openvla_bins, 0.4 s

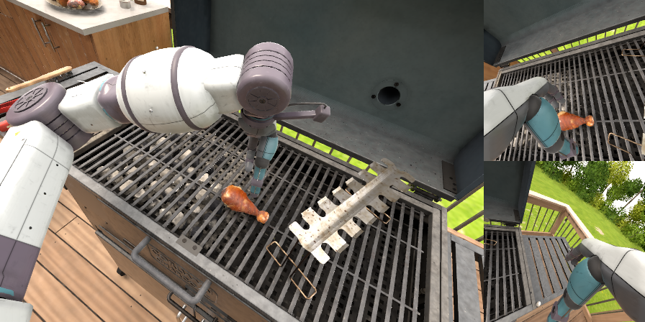R 377 227 193, -12 68 73, 96 -10 25, 119, tips 21 -13 152, 30 130 154, 6 130 155. L 31 35 570, -14 91 39, -4 39 -92, 94, tips 21 -1 153, 30 -115 154, 6 -115 154. Camera 652, 12 -68 -73

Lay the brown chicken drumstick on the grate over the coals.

128 128 128 128 128 128 255 128 128 128 128 128 128 128 128 128 111 130 132 159 164 157 202 128 128 128 128 128 128 128 128 128
